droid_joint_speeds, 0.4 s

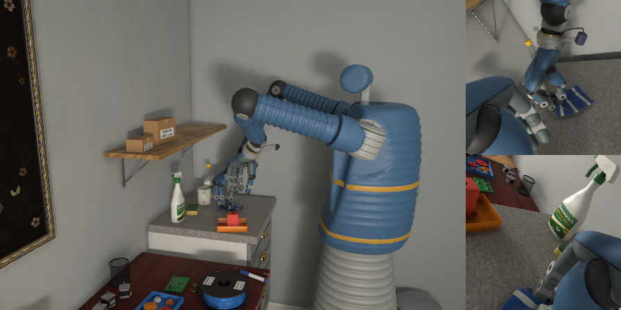R joints 115 9 -3 91 -91 28 41, 723 -271 907, 0 -1 -100, 69 72 0, 0, tips 27 65 196, 37 88 200, 8 84 198, -22 82 194. L joints 111 18 61 116 -122 -45 76, 569 -79 1066, 0 0 -100, -77 64 0, 41, tips 27 -41 198, 37 -108 199, 7 -108 199, -22 -109 194. Torso joints 405. Camera 128 1709 1637, 26 -94 -21, -96 -27 0

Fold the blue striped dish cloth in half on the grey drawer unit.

[-0.02, -0.01, 0.00, -0.03, -0.03, 0.02, 0.01, 1.00, 0.000, 0.000, 0.000, 0.000, 0.000, 0.000, 0.000, 0.000, 0.000, 0.000, 0.000, 0.000, 0.00, 0.00, 0.00, 0.00, 0.00, 0.00, 0.00, 0.74, 0.000, 0.000, 0.000, 0.000, 0.000, 0.000, 0.000, 0.000, 0.000, 0.000, 0.000, 0.000, 0.000]
